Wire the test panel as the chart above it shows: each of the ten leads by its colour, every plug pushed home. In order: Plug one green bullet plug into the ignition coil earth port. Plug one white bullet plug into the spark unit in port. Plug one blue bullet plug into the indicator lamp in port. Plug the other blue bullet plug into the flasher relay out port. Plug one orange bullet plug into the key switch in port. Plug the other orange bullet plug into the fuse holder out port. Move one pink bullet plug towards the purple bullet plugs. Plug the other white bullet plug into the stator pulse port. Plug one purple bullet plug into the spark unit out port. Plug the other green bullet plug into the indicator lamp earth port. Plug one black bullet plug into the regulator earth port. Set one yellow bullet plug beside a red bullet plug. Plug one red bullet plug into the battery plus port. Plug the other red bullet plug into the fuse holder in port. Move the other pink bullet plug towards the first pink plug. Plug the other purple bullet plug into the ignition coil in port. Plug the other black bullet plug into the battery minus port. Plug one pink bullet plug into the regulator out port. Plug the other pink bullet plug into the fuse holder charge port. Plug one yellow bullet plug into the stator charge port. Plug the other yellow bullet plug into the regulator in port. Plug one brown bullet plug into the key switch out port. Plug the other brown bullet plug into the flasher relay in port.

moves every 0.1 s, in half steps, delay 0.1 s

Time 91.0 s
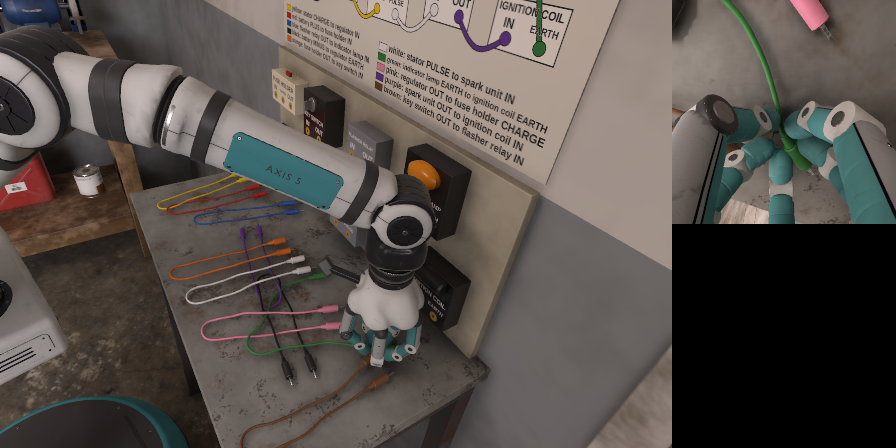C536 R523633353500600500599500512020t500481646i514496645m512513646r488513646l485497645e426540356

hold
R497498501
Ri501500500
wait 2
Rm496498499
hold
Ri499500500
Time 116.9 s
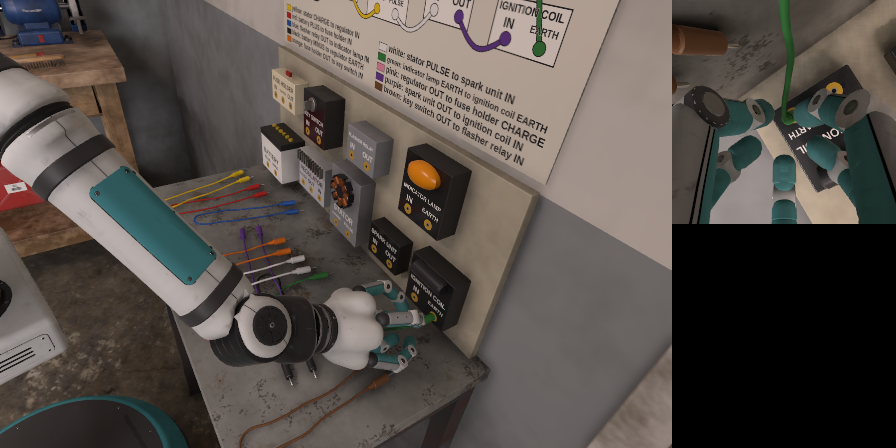C536 R530621353576547545540412524034t500475646i524493646m515520646r485521647l476492646e407526346

R491490497
R491490497
R491490497
R491490497
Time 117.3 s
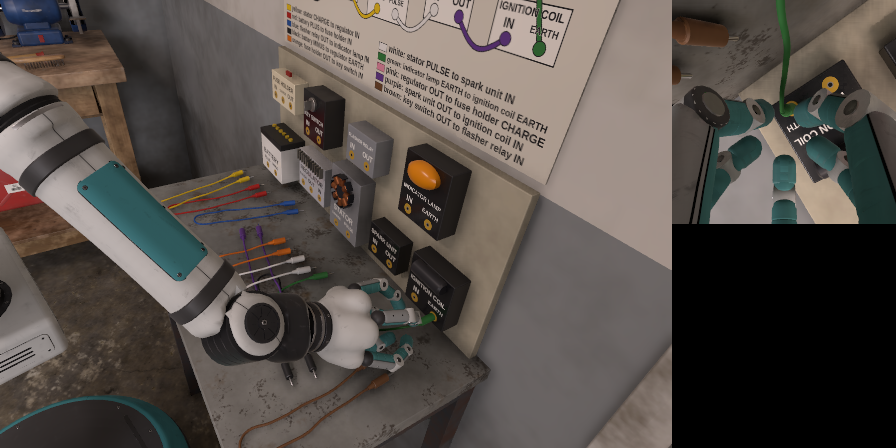C536 R528619353576547545540412524034t500475646i524493646m515520646r485521647l476492646e405525346

R491490497
R493490495
R493490495
R492490497
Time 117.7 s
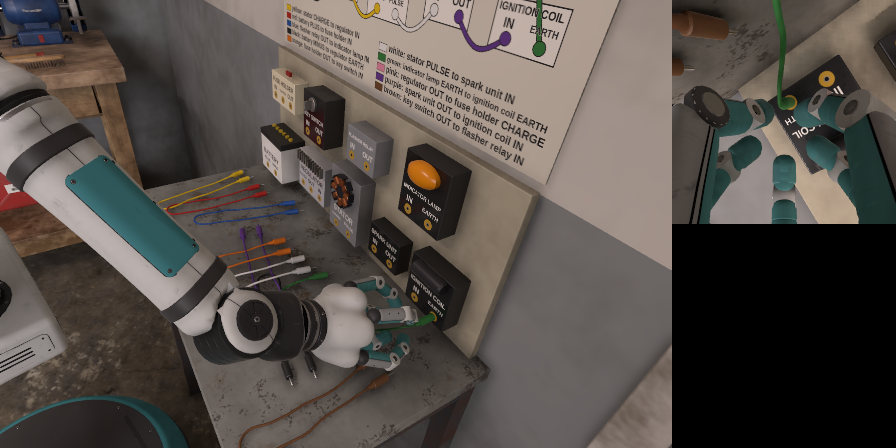C536 R526618352576547545540412524034t500475646i524493646m515520646r485521647l476492646e403524346

R492488497
R495486496
R495486496
R495488496
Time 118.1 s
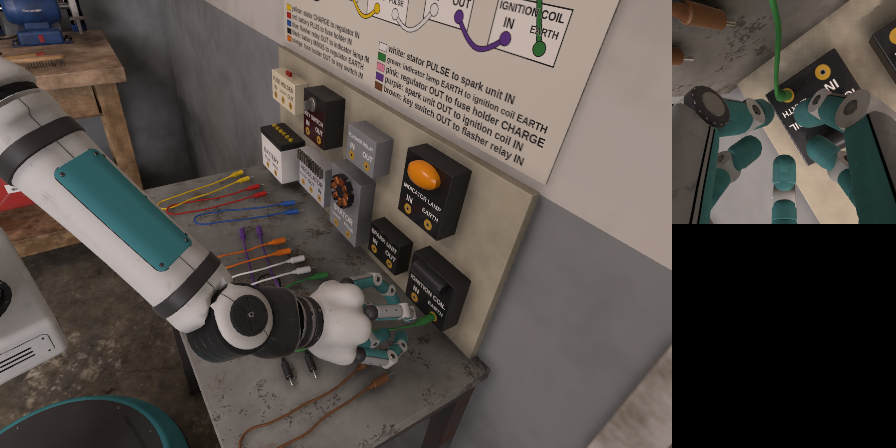C536 R525615351576547545540412524034t500475646i524493646m515520646r485521647l476492646e402523346

R495490496
R497488497
R496486499
R494488498
